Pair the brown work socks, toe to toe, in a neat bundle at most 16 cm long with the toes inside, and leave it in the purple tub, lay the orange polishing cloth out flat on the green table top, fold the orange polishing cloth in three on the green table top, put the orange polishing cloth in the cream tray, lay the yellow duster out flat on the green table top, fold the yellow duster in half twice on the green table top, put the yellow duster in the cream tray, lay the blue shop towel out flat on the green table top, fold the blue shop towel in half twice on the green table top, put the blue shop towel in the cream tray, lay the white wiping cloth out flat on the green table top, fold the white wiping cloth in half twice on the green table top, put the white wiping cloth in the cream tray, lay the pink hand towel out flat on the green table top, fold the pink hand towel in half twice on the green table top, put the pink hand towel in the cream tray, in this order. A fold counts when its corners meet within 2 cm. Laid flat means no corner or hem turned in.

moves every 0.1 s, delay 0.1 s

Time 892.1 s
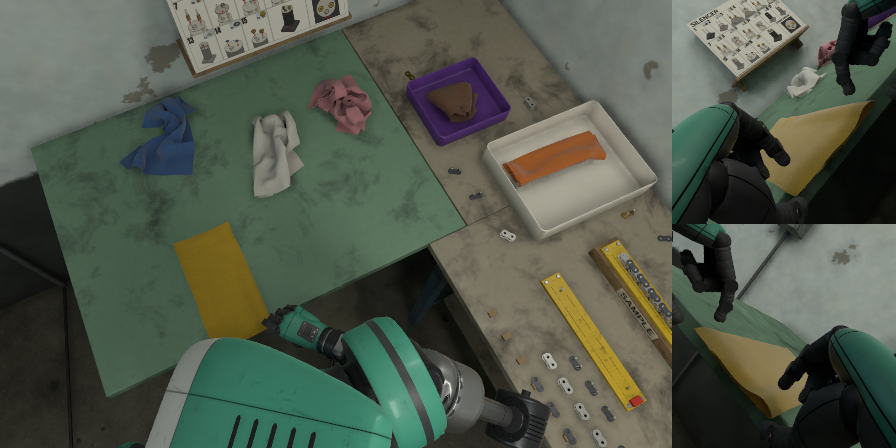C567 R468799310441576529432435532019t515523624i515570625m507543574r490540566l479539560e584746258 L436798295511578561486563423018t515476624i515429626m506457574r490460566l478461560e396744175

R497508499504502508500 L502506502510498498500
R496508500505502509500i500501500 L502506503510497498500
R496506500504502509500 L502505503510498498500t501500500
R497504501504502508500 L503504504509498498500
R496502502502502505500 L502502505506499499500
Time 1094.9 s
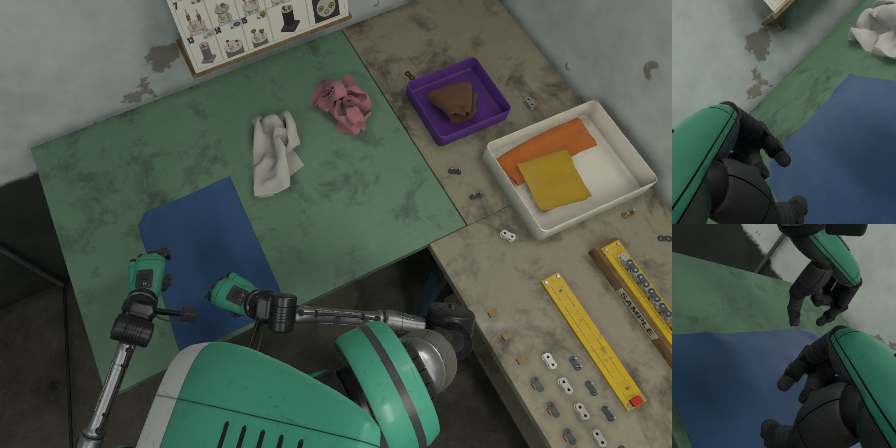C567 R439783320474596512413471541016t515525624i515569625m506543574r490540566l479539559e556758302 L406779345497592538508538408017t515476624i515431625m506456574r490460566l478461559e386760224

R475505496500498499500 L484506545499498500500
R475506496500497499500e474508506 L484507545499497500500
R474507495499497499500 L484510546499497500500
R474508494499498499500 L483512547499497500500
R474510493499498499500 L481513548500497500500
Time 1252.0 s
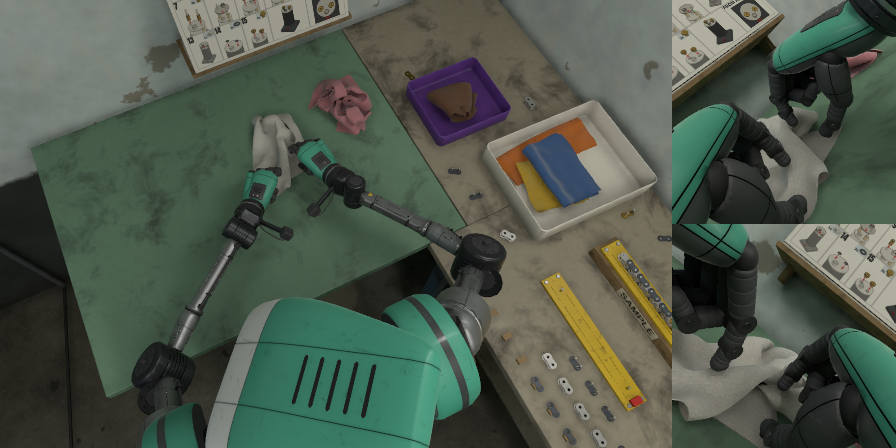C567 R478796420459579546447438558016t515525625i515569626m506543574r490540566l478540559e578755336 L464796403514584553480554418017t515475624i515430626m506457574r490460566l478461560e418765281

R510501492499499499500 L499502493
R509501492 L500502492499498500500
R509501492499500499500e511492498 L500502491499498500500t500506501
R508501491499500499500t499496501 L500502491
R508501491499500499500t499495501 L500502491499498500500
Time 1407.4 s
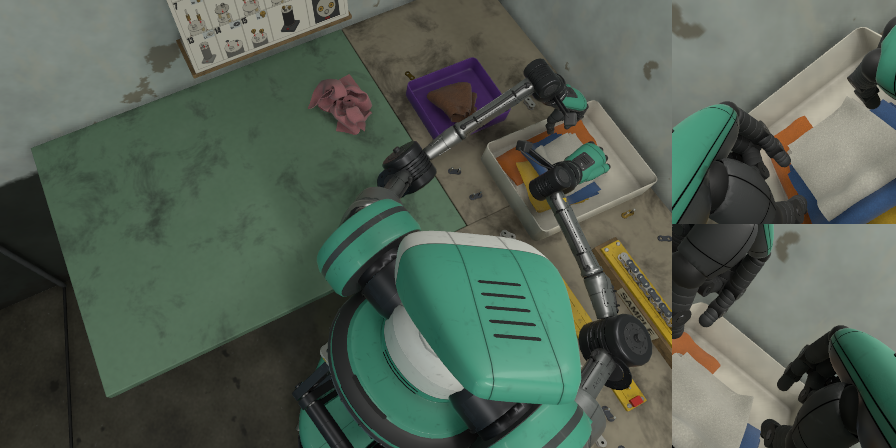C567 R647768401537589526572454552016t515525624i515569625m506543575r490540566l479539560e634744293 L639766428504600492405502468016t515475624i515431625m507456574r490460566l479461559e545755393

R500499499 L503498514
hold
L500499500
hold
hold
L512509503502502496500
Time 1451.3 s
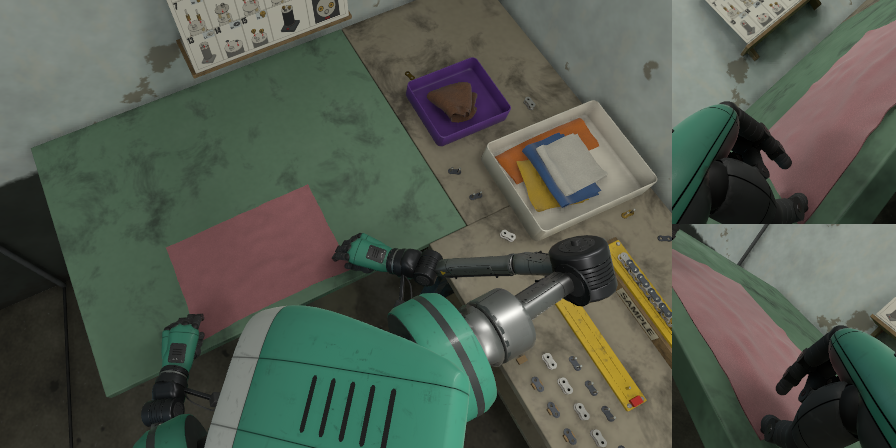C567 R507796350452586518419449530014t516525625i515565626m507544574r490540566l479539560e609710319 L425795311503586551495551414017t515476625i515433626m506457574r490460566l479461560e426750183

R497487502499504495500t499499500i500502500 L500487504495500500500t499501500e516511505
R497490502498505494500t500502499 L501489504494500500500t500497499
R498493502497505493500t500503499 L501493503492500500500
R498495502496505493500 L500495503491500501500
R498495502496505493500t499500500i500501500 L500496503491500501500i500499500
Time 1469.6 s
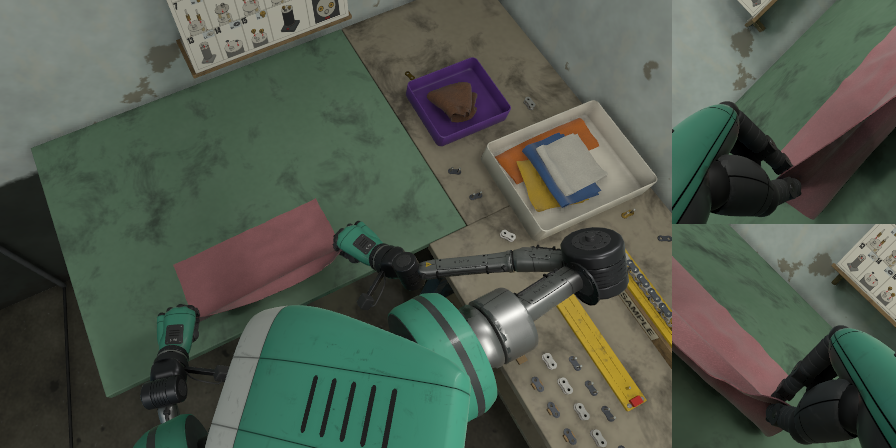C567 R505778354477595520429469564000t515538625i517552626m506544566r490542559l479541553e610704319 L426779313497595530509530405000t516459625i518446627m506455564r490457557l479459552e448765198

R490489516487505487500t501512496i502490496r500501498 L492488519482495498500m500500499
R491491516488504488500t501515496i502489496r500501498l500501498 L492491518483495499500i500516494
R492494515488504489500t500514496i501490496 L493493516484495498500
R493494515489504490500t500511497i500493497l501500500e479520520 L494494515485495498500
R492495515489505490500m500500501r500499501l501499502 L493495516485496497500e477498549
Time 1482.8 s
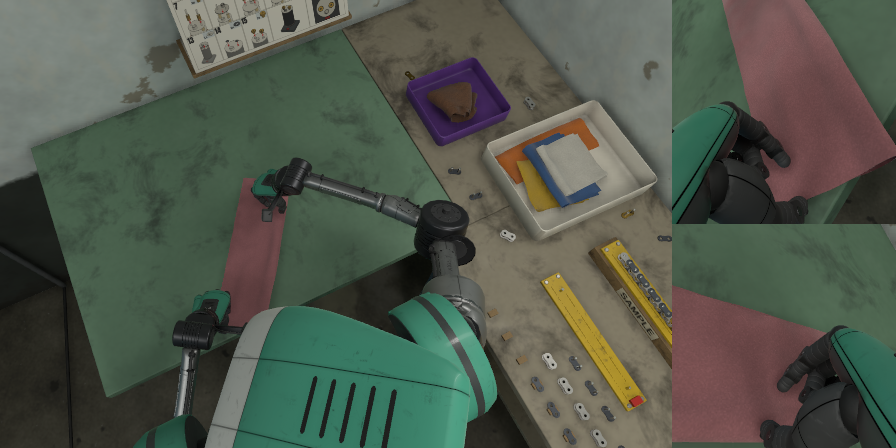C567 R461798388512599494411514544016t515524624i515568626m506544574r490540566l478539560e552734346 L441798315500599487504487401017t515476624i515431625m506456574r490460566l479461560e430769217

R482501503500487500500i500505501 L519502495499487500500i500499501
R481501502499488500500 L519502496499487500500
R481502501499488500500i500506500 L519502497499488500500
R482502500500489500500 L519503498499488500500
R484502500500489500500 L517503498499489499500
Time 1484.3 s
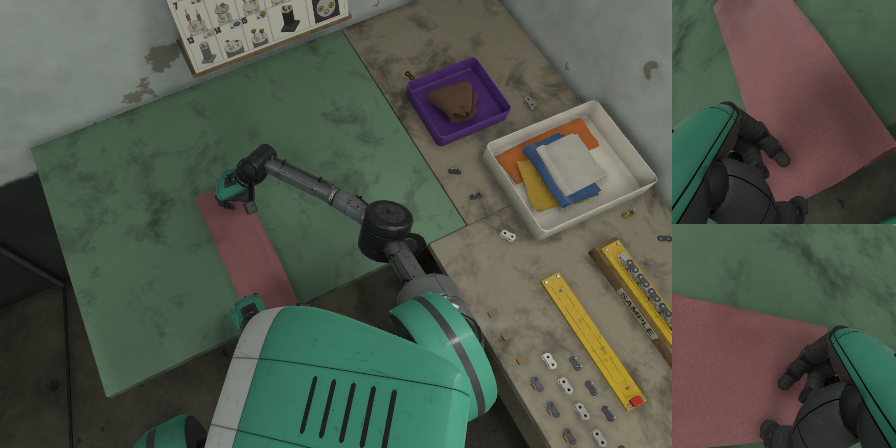C567 R442798388514599499401514502018t515524624i515570626m506544574r490540566l478539560e527731344 L460798314506599488548487413018t515476624i515431625m506456574r490460566l479461560e446771220

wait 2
Ri500503501
R500501500500500500500
R501497500500501501500i500504500 L501497499500501500500e492500501
R501493499500502502500t500499500 L501493499501502500500t500501500i500498500
R501490498500502502500 L500491499502503501500e489500501
R502489496500503503500i500499499 L500491498502503501500
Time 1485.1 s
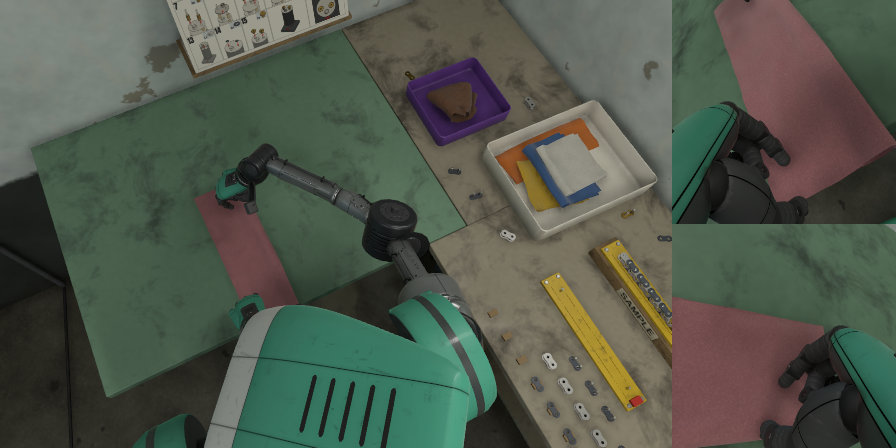C567 R442796387511599499401511504020t515524624i515573626m506544574r490540566l478539560e530732345 L461796314505599489546488412019t515477624i515429625m506456574r490460566l479461560e443771221

R507490491500505504500i500498499 L500494497503504501500
R511490484501507505500t500499500e537503504 L500496497504506501500t500501500
R518492474501508506500 L500498497505508502500
R523493466501509506500t500498500 L499498496505508502500i500499500
R528495458500509506500 L499498495505507502500
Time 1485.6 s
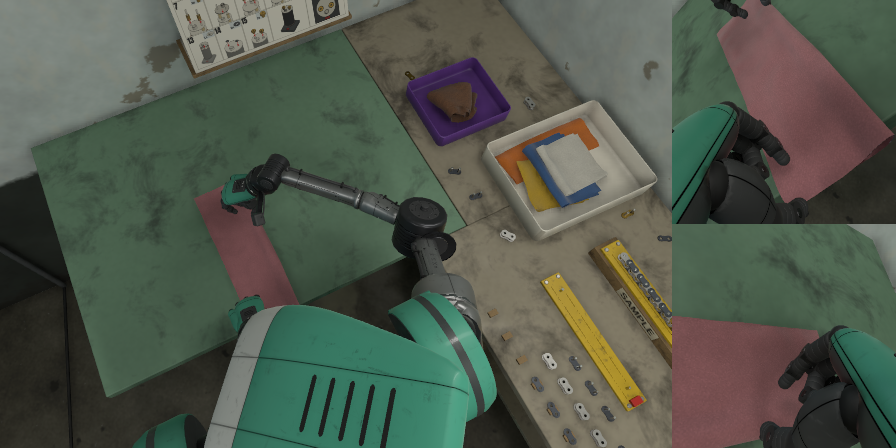C567 R449792378503600500401503516020t515522624i515571625m506544574r490540566l478539560e549734346 L460794313501600496537496407020t514477624i515429625m506456574r490460566l479461560e438770216

R528495455500508506500i500501500 L498498495504507501500t501501500
R528496455501508506500 L498499495504507501500
R527498456501508506500 L498500495505508502500t500502500i500499500
R526501457502508508500 L498500494509508502500t500501500
R525503458503507510500t501499500i500501500 L498501493512509501500t500501500
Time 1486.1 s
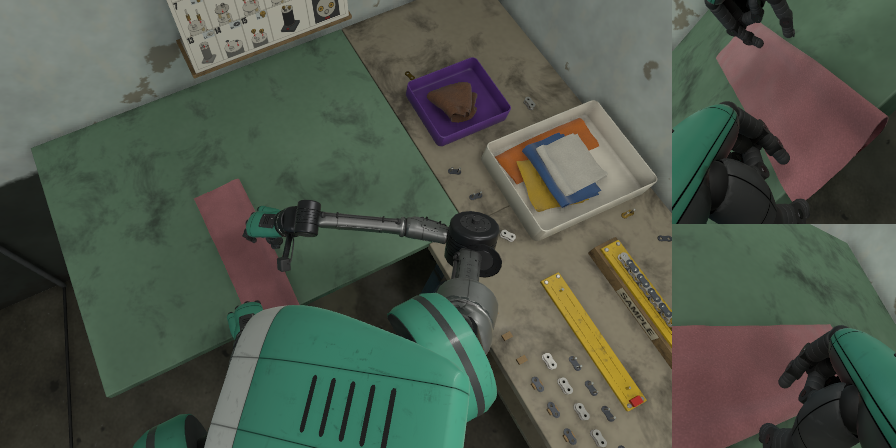C567 R462790356491600503405490530022t514521624i515572625m506544574r490540566l478539560e574737338 L459793311498600506524506403022t515479624i515427625m506456574r490460566l479461560e431767209

R526504456505507511500 L498502491514510501500
R528506453505507511500t500499500 L497503491514510501500t500501500i500499500
R528507452505507512500 L497503491514510501500
R526508454505507512500t500499500i500501500 L497504491514509500500t500501500
R523509458506507512500e529503459 L498505492514509500500
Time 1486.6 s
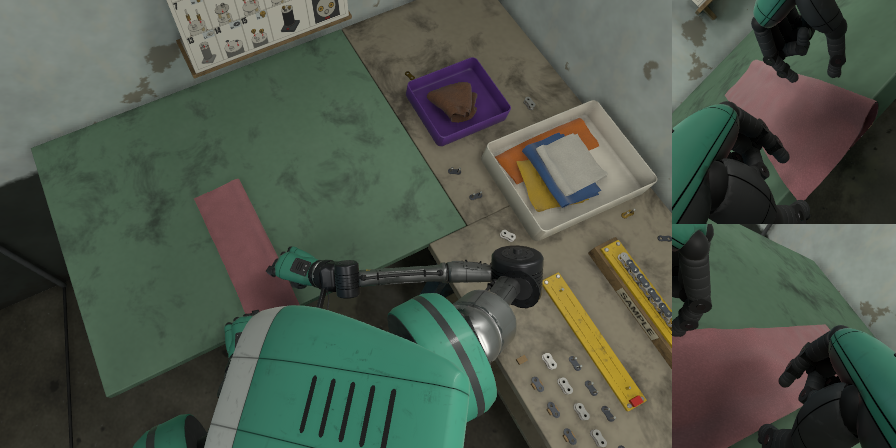C567 R475792334472595514414469539023t515520624i515573625m506544574r490540566l478539560e594740321 L458794308499596529508529405024t515480624i515426625m506456574r490460566l479461560e419756195

R521510464506507511500t500499500 L498505493514510501500t500501500i500499500
R516510472506507511500 L498505495515510501500
R512511480506506511500 L498506495514509501500
R507511488506504511500 L500506497513506500500
R505511493506502510500t500499500i500501500 L501506499512503499500t500501500
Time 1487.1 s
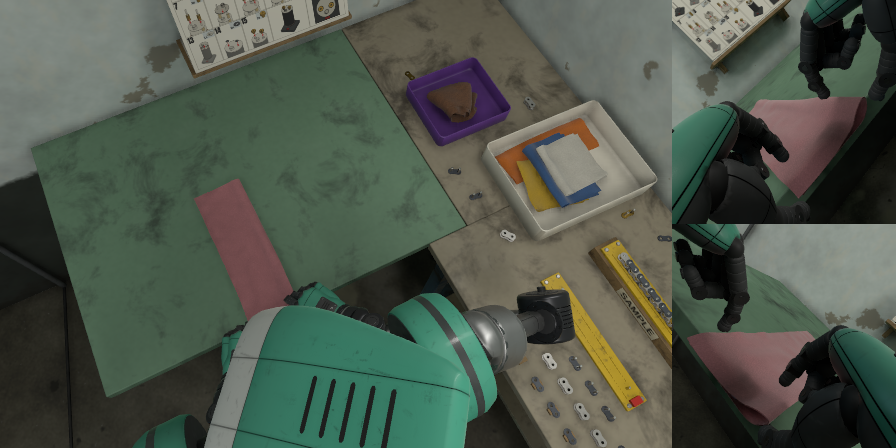C567 R482796321455586526426448543024t515520624i515574625m506544574r490540566l478539560e603742302 L457797306504586551493551414025t515481624i515425626m506456574r490460566l479461560e419748185

R502511495506501510500 L502507501512500499500
R501511495506500510500 L503508501512500499500
R499511495506500509500 L503510500511500499500
R499510496506500509500 L503511500510500499500i500499500
R497508496506500510500 L503509502511500499500
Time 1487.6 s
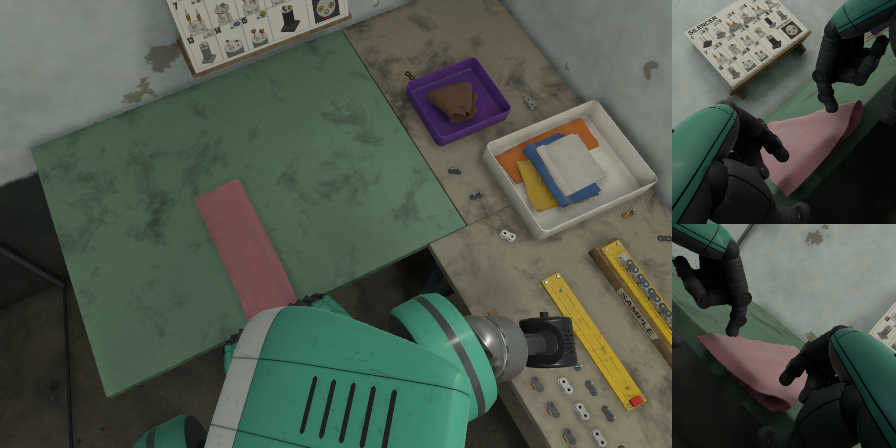C567 R482801319442574534436433538026t515519624i515575625m506544574r490540566l478539560e602746293 L459801306506574567493567426026t515481624i515425626m506456574r490460566l479461560e459750180

R496507497506500509500 L503506504511500499500e539504514
R494505500504500507500 L502504506508500499500
R493504504502500504500 L500502509505500499500e500508509
R492502507502500502500 L499501511503500499500
R492501509502500502500 L498501512502500500500e491509508
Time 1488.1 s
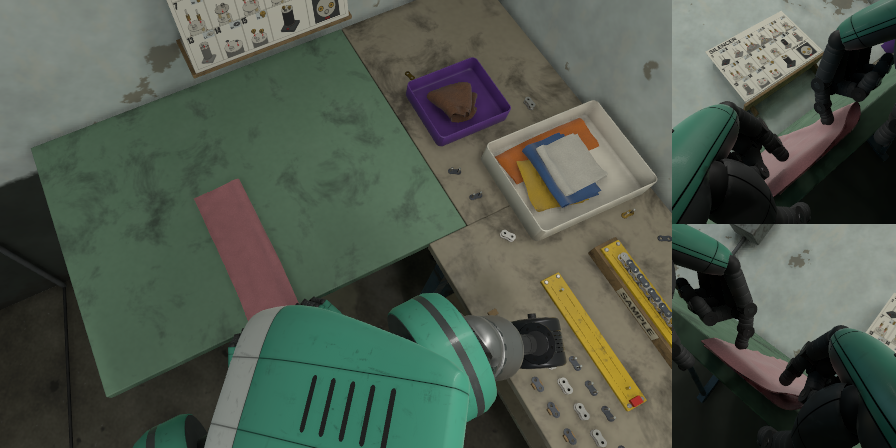C567 R479803319435565539444424533026t515519624i515575625m506544574r490540566l478539560e598750294 L459802310507565576494576435026t515481624i515425626m506456574r490460566l479461560e468753186

R494501508 L498501510
R495500507 L499500508e490506503
R496499504 L499500505
R497499503 L499500504e491503501
hold
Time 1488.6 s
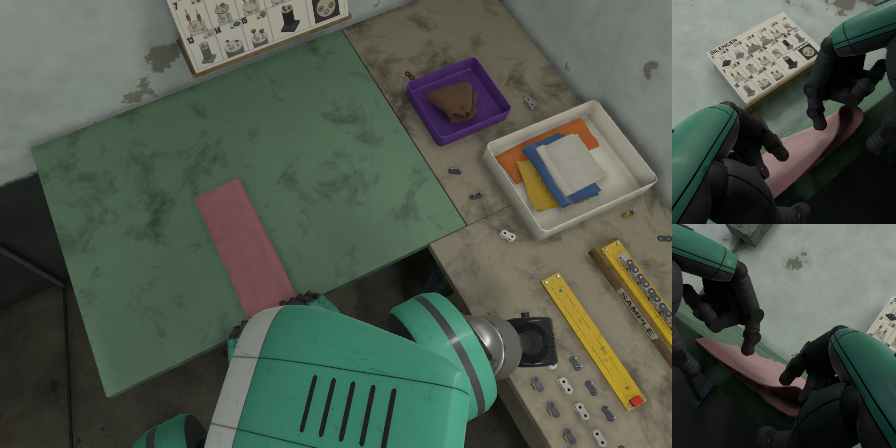C567 R476803322434564540445423532026t515519624i515575625m506544574r490540566l478539560e596752295 L459803314507565576494576436026t515481624i515425626m506456574r490460566l479461560e464755187

L500499501
hold
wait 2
R500498500t500502500i500498500 L500497500t500498500i500503500e496500498
R500496500t500504500r500500499 L500495499t500496499i500504499
R500495500t501508499i501493499m500500498r500501498l501501498 L499495499t500498500i499502500
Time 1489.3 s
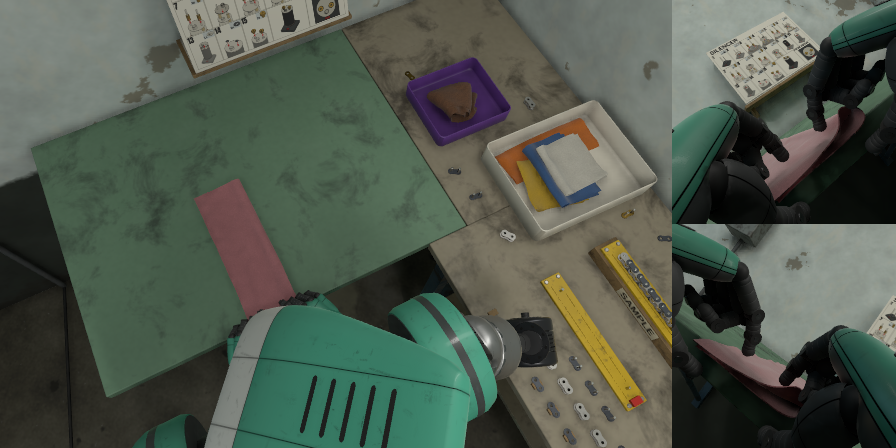C567 R476802323434564540445423533023t515521624i515574625m506544574r490540566l478539560e596752295 L459802314507565576494576436023t515480624i515427625m506456574r490460566l479461560e462755187

R501495499t500504500i500497500m500500501r500501500l501500500 L499495499t500496500i500504500
R502496499t500503500i500497500m500500501r500500501l500500501 L499496499
R502497499t499502501i499498501m500500501l500500501 Lt500496500i500505500
R502499499t500503500 L499499498t500496500i500505500
R503499499t500504500i500496500 L499499497t500496500i500505500
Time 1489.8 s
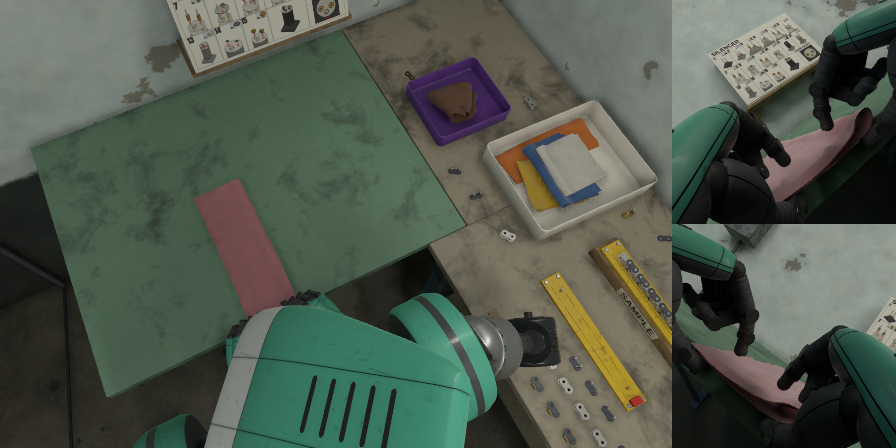C567 R477801322434564540445423532015t515527625i515569626m506543574r490540566l479539560e598750295 L458800313507565576494576436015t515474624i515432625m506456574r490460566l479461560e462755186

R503499499t500505500i500494500 L499499496t500496500i500505500
R503499499i500494500 L499499497t500496500i500505500
Rt500500499i500499500 L500500498t500496500
R500500499t500505498i500494498m500500499r500500499l500500499 L500500499t500497499i500504499
Rt500501500i500498500m500501500r501500500l501500500 Lt500493498i501508498m500500498r500500498l500499498
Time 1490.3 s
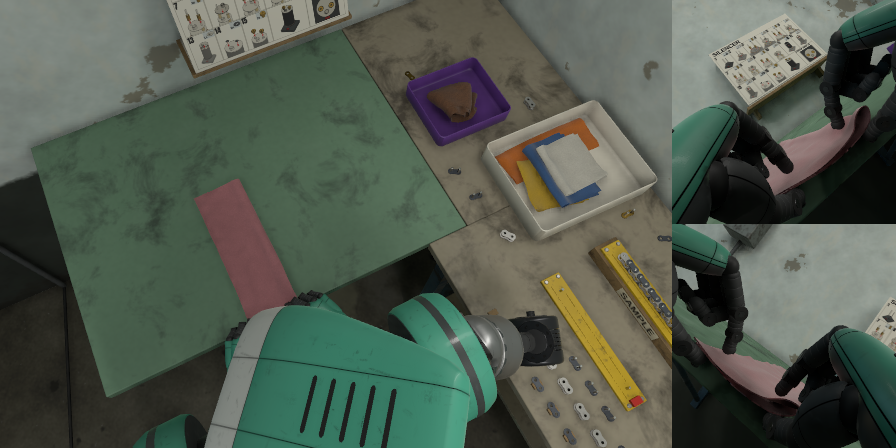C567 R478801322434564540445423533006t515532624i515562625m506544574r490540566l479539559e598750295 L458800312507565576494576436006t515469624i516439625m506456574r490460566l479461560e462754185

Rt500502500i500496499m500500499r500500499l500500499 Lt500497500i500502500m500501500r500500499l500499500
Rt500498501i500501501m500500501r500500501l500500501 Li500502501m500500501r500500501l500500501
Rt500503501i500497501 Lt500499501i500501501m500500501r500500501
Lt500497500i501504500
Rt500505500i501494500 Lt500496500i501505500
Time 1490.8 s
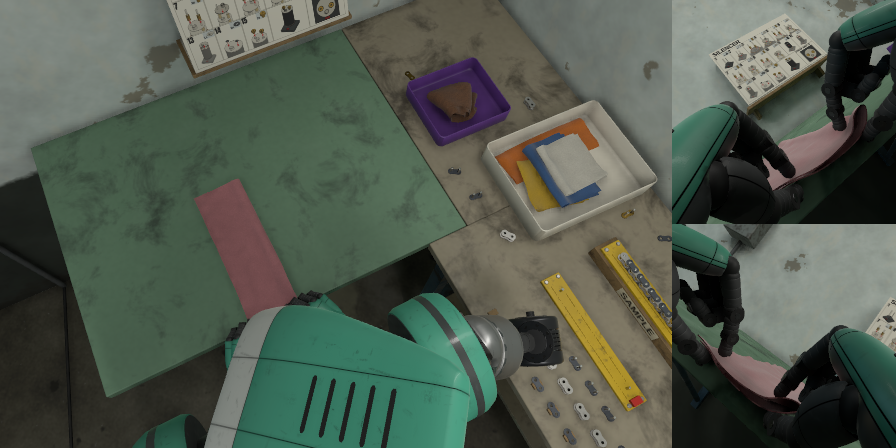C567 R478801322434564540445423532002t515534625i516559626m506544575r490540567l479539560e598750295 L458800312507565576494576436000t515464624i516444625m506456574r490460566l479461560e462754185

Rt500506499i501493499 Lt500496500i501505500
Rt500506500i501493499 Lt500496500i501505499
Ri501494499 Lt500495500i501507498
Rt500506500i501493499 Lt500494500
Rt500504499i501496499r500500499 Lt500493499i500502499
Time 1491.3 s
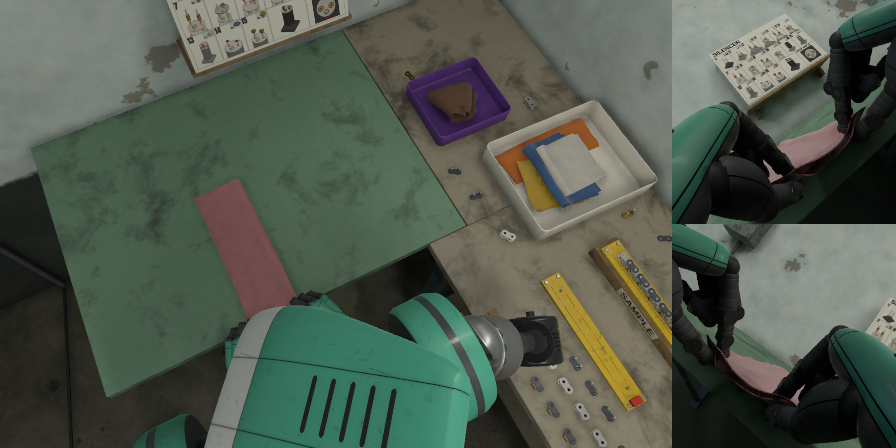C567 R478800322434564540445423532000t515538626i516554626m506544575r490540567l479539560e598750295 L458800312507565576494576436000t515462625i517447626m506456574r490460566l479461560e462754185

Rt500509497i501492497m500500499l500500499 Lt500494498i500505498
Rm500500497r500500497l500500497 Lt500490497i501510497m500500498r500500498l500500498
Rr500500497 Lt501491497m500500497r500500497
Rm500500497r500500497l501500497 Lt501492497i502509497m500500497r500500497l501500497
R501499498m500500497r500500497 L501499498m500500497r500500497e498499497
R503498495m500500497l500501498 L502499495m500500497r500500497l500500498e497496495
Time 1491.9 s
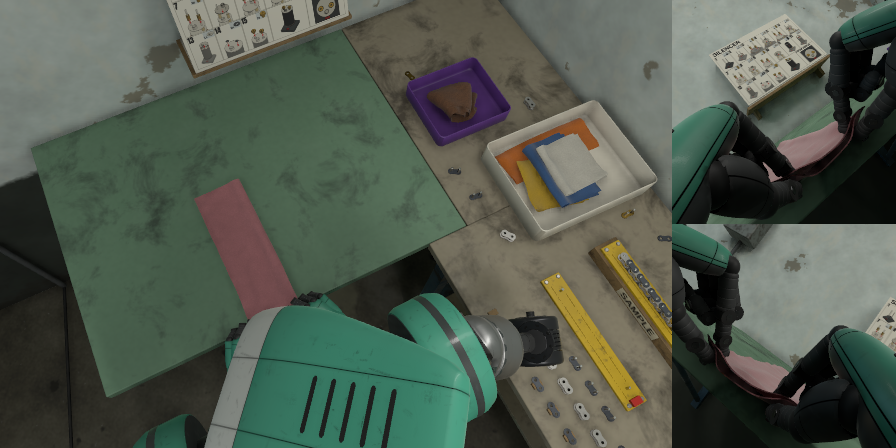C567 R478801322434564540445423532000t515539625i516554626m506544571r490540563l479539556e598750295 L458800312507564576494576436000t515463625i517448626m506456571r490460563l479461557e462754184

R504497492m500500497r500501498 L504498492t500488497i501508497m500500497l500500498
R505497490l500501499 L505497490t500487497m500500497r500499498l500499498e501492492
R507499487r500501499 L507499486i501508497e501491490
R508499483t501509497i502491497m500500499r500501499l500500499 L508499483t500486496i501509497r500499498l500499499e500488488
R510499479 L511498479m500499499l500499499e502484486
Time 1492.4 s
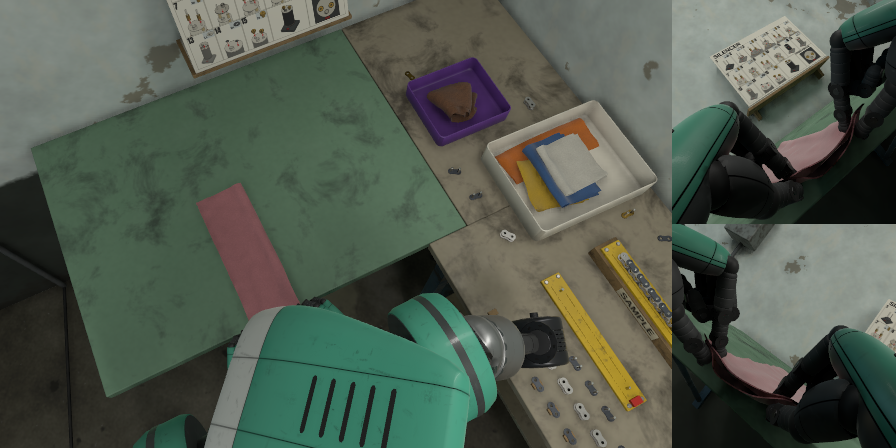C567 R480800317434564540445423533000t515539625i516554626m506544568r490541560l479540555e601748294 L461799307507565576494576436000t515463626i517449625m506456567r490459560l479460554e462749180

R511499476i501490497m500500499r500500499l500500499 L512498476t501486496r500499498l500499499e503482485
R512499476i501490497r500500499 L512499475i502510496m500500499l500500499e503482485
R511499478t500510497m500500499 L511499478t501486496i502511496m500500499e501484487
R508499483r500501499 L509499483r499499499l500500499
R505498488i502490497m500501499l500501499 L506498489t501485496m500500499e498491493
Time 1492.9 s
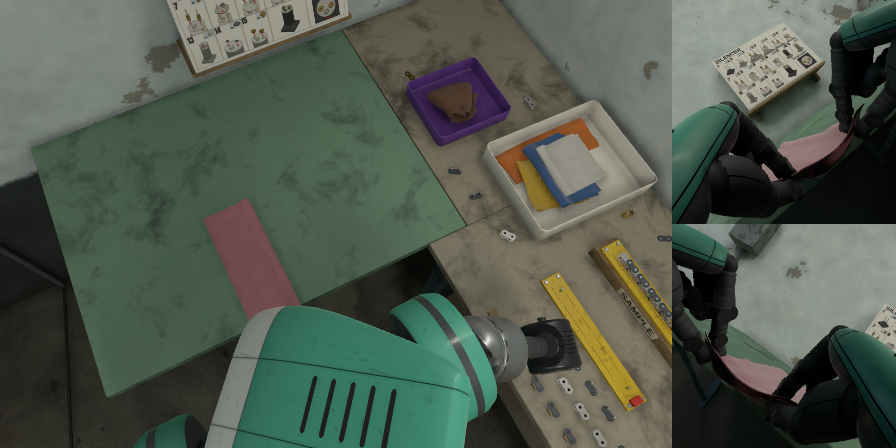C567 R486799305434564540445423532000t515538625i516553626m506544566r490542559l478540553e604745291 L466799295506565576494576436000t515462626i517449625m506456565r490458558l478459553e463741173

R502495495t501511497m500501499 L502495495m500500499
R500492499r499500499 L500492500i502511496m500500499e492497496
R499488503t500512496m500500499 L498488503t501484495i502512496m500500499r500499499l500499499
R498485504499500500500t500513496i501490496r500500499l500500499 L498485505
R497484507498499499500m500500499 L497484506498501499500m500499499
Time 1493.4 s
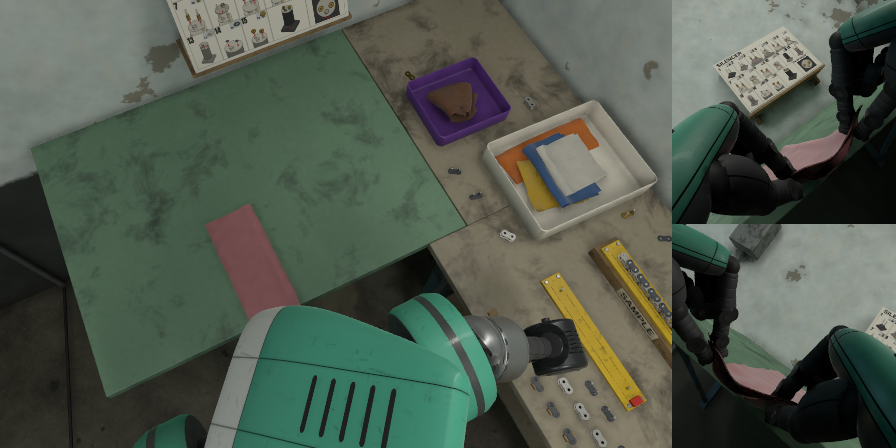C567 R487795304434564540445423533000t515538625i517553626m506545565r490542558l478541552e605742291 L467795294506565576494576436000t515462626i517448626m506456564r490457557l478458552e460739171

R496483509496498498500i502489496m500500499r500501499 L496483508496502498500t501484495i502513495
R495482512495497497500i502488496m500500499r500501499 L494482511495503497500
R493482514495497497500t501512496m500500499 L492482514495503497500i501514495
R492482515495497497500i502487496r500500499 L491483516495503498500t500484495
R492483516495497497500t501513496l500501499 L491484517495503498500i501515494
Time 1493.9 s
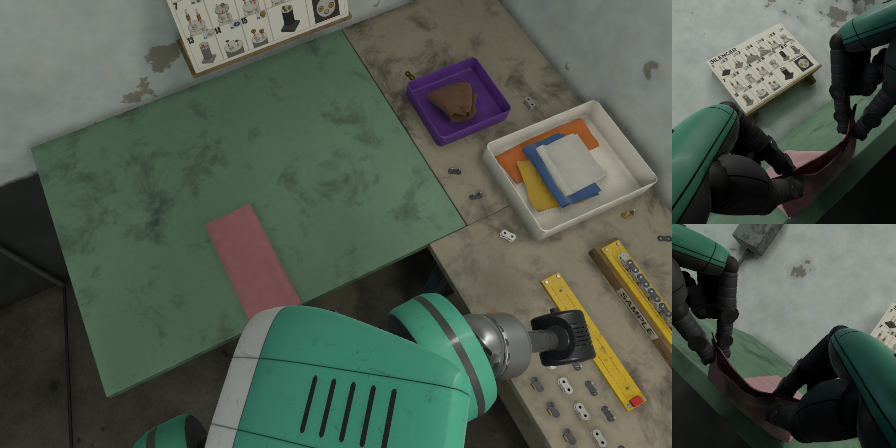C567 R484787309436569532440428536000t515539625i516554626m506545563r490543557l478541552e608738296 L464787299512570571494572431000t515461626i517447626m506455563r490457556l478458551e446741171

R491485519492497496500 L490485519492503497500
R490486522490497494500i501487495 L489486522489503496500i503515494r500500499
R488486525488497493500t500515495 L488487525487503495500t502483495i503516494
R487488527488497492500t501516495i502486495 L487488526486503495500i503517494
R487489528487498492500 L486488527486502495500t501483494
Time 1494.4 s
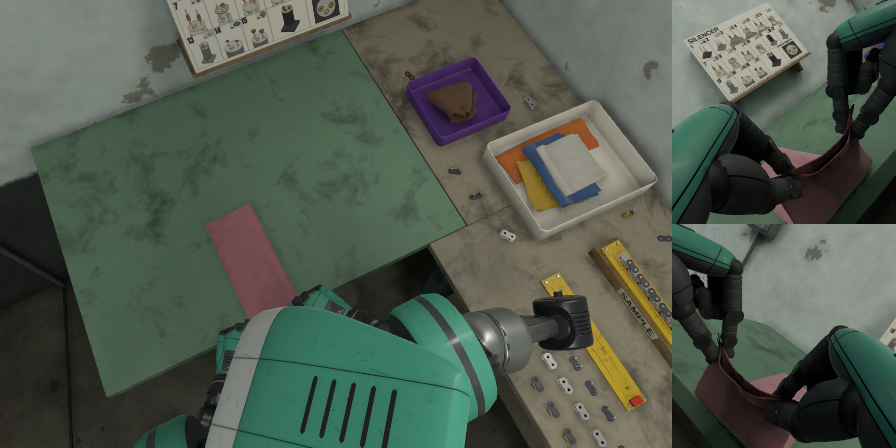C567 R479780319441579517432440543000t515539625i516553626m506545563r490543556l478542551e606735307 L459780309521579557495559420000t515460626i518446626m506455563r490457556l478458551e417747186

R487488527487498492500 L485488528486502495500
R487487527486499491500 L486487528484501495500
R487487527484501490500t501516494 L486486527483499495500
R487487527483502489500 L487486527482498494500
R487487527483502488500 L487486527482498494500
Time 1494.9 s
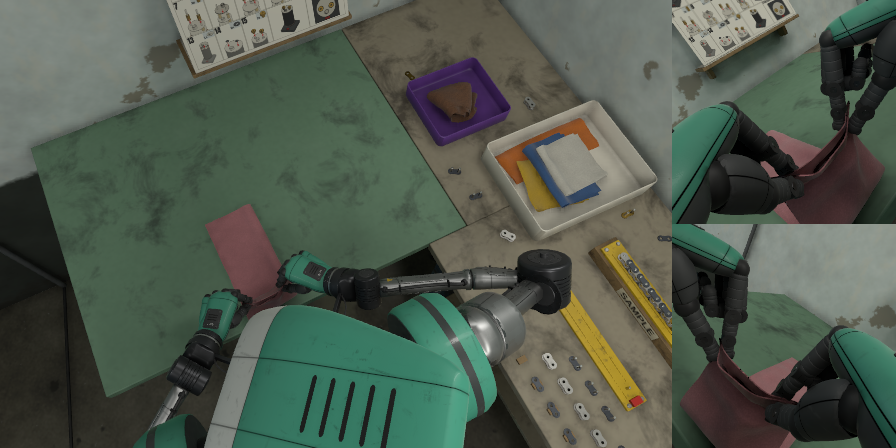C567 R473775332454589496424463553000t515539626i517553626m506545563r490543556l478542551e597731325 L452775322529590534499536407000t517461626i520448626m506455563r490457556l478458551e398748210

R486489527484502488500 L487488528481498494500
R486491527484502489500 L487491528482498494500
R486495526485503490500 L487494528483497494500
R486496526486504491500 L487497527485496495500
R486498526487505491500 L487498527485496496500
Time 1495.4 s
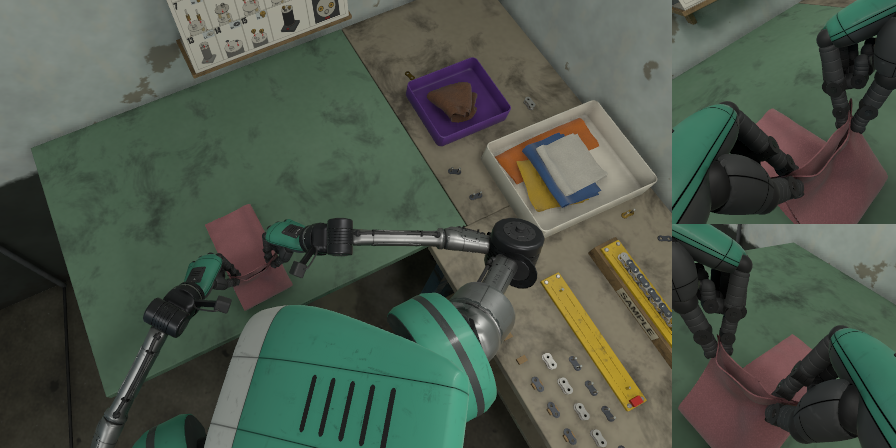C567 R466771345471592473422494562000t515538625i517553626m506545563r490543556l478542551e583731337 L446771335538592507505505400000t517461626i520448626m506455563r490457556l478458551e395750234

R486498526488505491500e470499517 L487498527485496496500
R487499526488504491500 L488498527486496496500
R487499525488504491500 L488499525486495496500
R488501524490504492500 L489502524488496497500
R488502523492504494500 L489503523490496498500
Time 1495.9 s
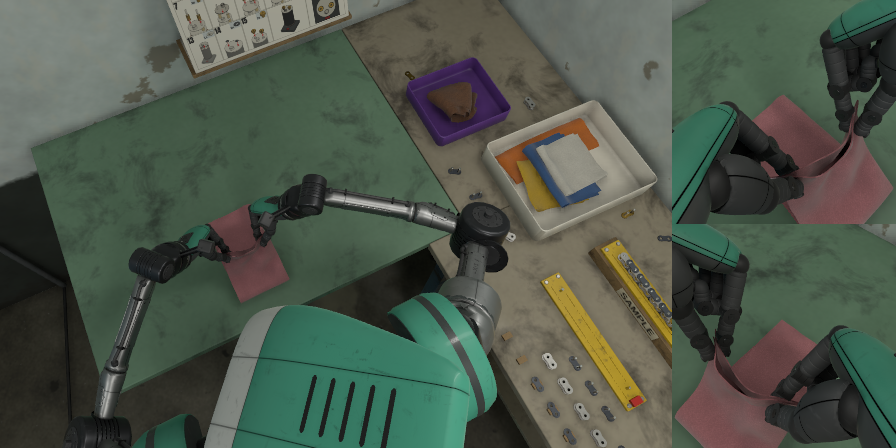C567 R460770357483588455428520566000t515538625i517552626m506545563r490543556l478542551e567731344 L440770347545588486512479403000t516461626i520448626m506455563r490457556l478458551e398748253

R489506522493504494500 L490506522491496498500
R490508521493504494500 L490509521492496498500
R490511520494504494500 L490512521492496498500
R491512519494504495500 L490512519492497499500
R494508512 L493507512495498500500
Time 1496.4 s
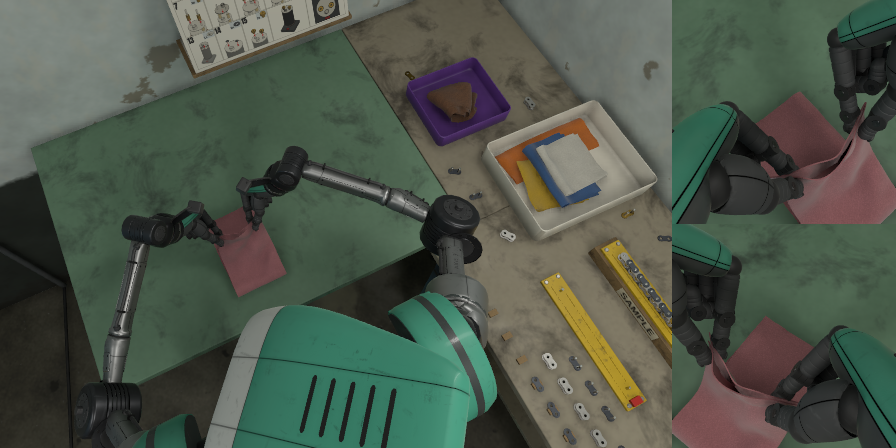C567 R455774367489583445435536567000t515538625i517552626m506545563r490543556l478542551e554731347 L435774358550583476516463408000t516461626i521448626m506455563r490457556l478458551e403745266

R498503504499501499500
L500500500
hold
hold
hold
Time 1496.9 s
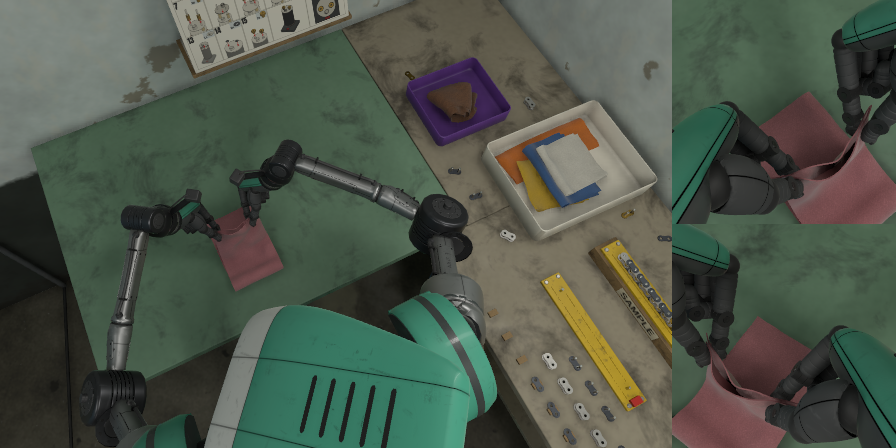C567 R454775369490582444437538567000t515538625i517552626m506545563r490543556l478542551e553731347 L434776360550582474517461410000t516461626i521448626m506455563r490457556l478458551e403744268

R497506507499500499500 L496506506498499499500
R494511513498501498500 L494511511497499499500
R492514516497501497500 L492514514496499499500
R493514515497502497500 L493514513497499500500
R494514513497502497500 L493513513497498500500
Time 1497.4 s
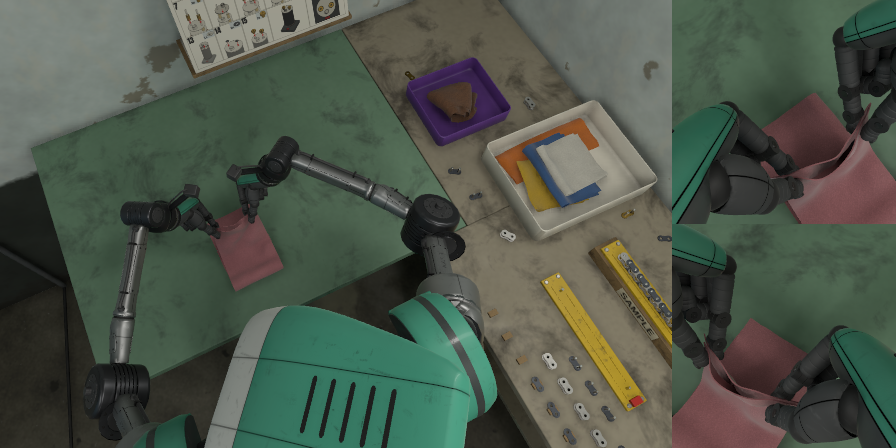C567 R451779374492580441439542567000t515538625i517552626m506545563r490543556l478542551e545731347 L431780364552580471518457412000t516461626i521448626m506455563r490457556l478458551e406742273

R494513512498501498500 L494513511497498500500
R494512511498501498500 L494511511496498499500
R495511511498501498500 L494512510
R495511510 L495511510498499500500
R495511509500501499500 L496511509
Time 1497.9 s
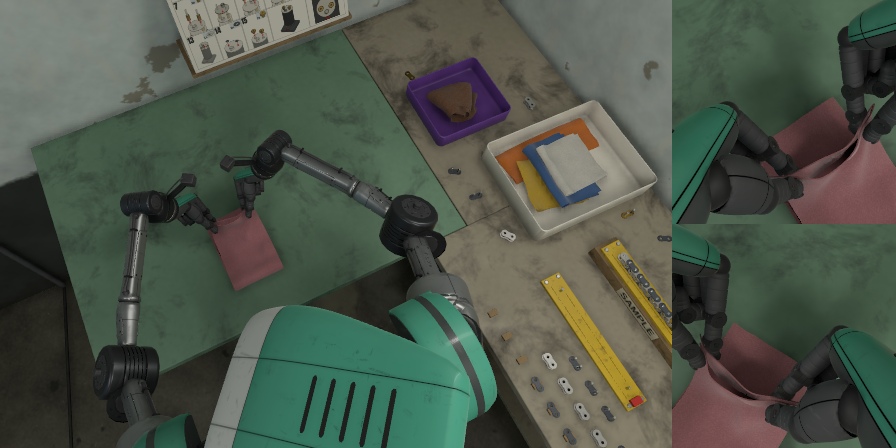C567 R449786380493578437442548566000t515538625i517552626m506545563r490543556l478542551e535731346 L428786370554578468519452415000t516461626i521448626m506455563r490457556l478458551e410739280

R496511508500501499500 L496509508499500500500
R497510507 L497510506
R497509506 L497509506
R497508505500500500500 L497508505
R498508504 L497507504
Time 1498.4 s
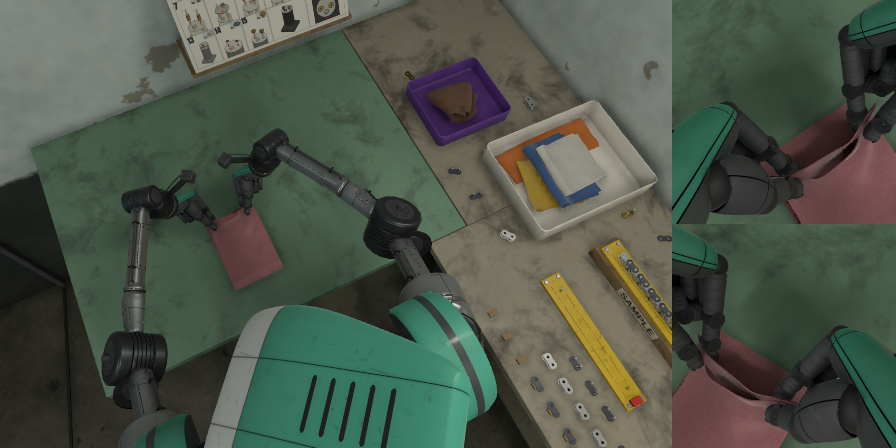C567 R447791383494577437443549566000t515538625i517552626m506545563r490543556l478542551e528730345 L427791373554577467519450415000t516461626i521448626m506455563r490457556l478458551e414736285

R499507504 L498507504
R499507504 L499506504499500500500
R498506504 L499506503
R498505502 L499506502
R499504502 L499505502
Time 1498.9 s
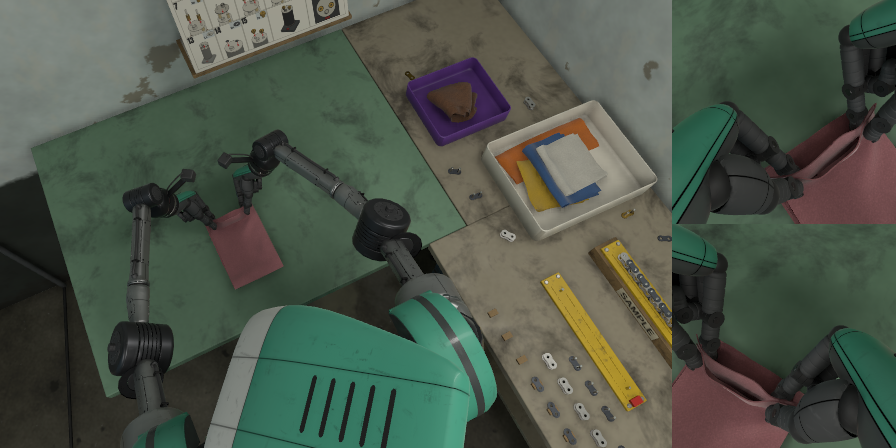C567 R446795385494577437443549566000t515538625i517552626m506545563r490543556l478542551e523730344 L426795375554577466519449416000t516461626i521448626m506455563r490457556l478458551e417733288

hold
hold
R500500500 L500500500
hold
hold
hold
